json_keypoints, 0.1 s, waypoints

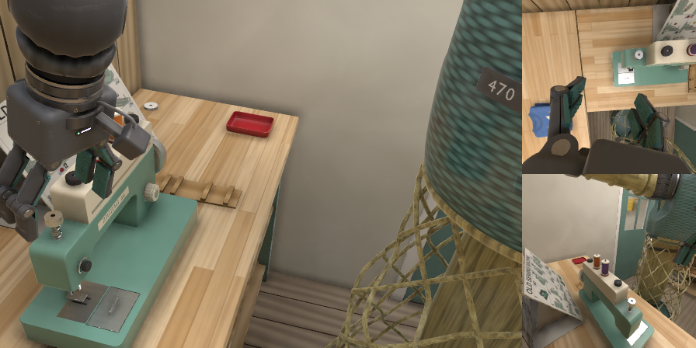R 630 -173 364, 17 -21 -96, -86 -50 -4, 83. Base. Camera 634 266 694, -41 -70 -58, -89 45 9
{"arm": {"points": [610.0, -147.1, 480.0, 674.4, -146.7, 366.3, 585.3, -198.8, 362.6]}, "base": [0.0, 0.0, 0.000]}

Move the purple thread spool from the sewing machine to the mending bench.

{"arm": {"points": [618.3, -177.5, 489.0, 672.6, -185.2, 371.9, 581.3, -216.7, 371.4]}, "base": [0.1, 0.0, -0.001]}
